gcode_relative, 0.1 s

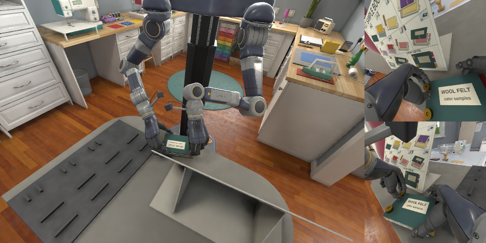R 426 -85 31, 5 70 -71, 100 2 9, 96, tips 17 -11 122, 21 114 119, 4 100 124, -12 115 117, -28 112 97. L 454 19 42, 0 0 -100, -93 -37 0, 17, tips 16 -30 125, 24 -62 125, 6 -62 125, -10 -41 66, -22 -39 59. Base. Camera 883 -4 597, -73 -5 -69, -13 99 7

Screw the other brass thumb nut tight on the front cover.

T1 G91 G1 X0.0 Y0.0 Z0.0 A0.0 B0.0 C0.0 S86.5
T1 M100 (thumb) -0.6 1.0 0.1
T2 G91 G1 X-0.9 Y0.6 Z0.3 A0.0 B0.1 C-10.9 S2.8
T2 M100 (thumb) -1.6 10.3 3.3
T2 M100 (index) 0.7 -3.6 1.5
T2 M100 (middle) 0.7 -4.3 2.2
T2 M100 (ring) 0.0 0.0 3.6
T2 M100 (little) 0.1 0.0 1.6
